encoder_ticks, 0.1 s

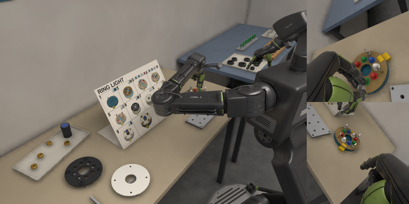R joints 89 85 -66 137 102 -68 10, 328 -230 1040, 0 2 -100, 71 71 1, 72, tips 15 -12 123, 15 105 124, 7 44 75, -10 40 66, -21 39 60. L joints 76 48 -68 120 73 -71 24, 438 95 976, 0 0 -100, -69 73 0, 6, tips 15 -36 124, 24 -56 125, 6 -58 125, -10 -42 57, -22 -42 52. Torso joints 384. Base. Camera -384 871 1614, 72 -42 -55, -52 -85 -2
3061,3016,1299,3607,3207,1269,2161,72,15,-12,123,15,105,124,7,44,75,-10,40,66,-21,39,60,2916,2592,1279,3415,2882,1242,2323,6,15,-36,124,24,-56,125,6,-58,125,-10,-42,57,-22,-42,52,384,0,0,2048

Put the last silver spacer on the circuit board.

3061,3016,1299,3607,3207,1269,2160,72,16,-12,123,15,106,124,7,44,75,-10,40,67,-21,39,59,2909,2518,1257,3387,2829,1241,2354,0,15,-42,123,23,-52,124,6,-55,124,-10,-42,57,-21,-41,53,384,0,0,2048
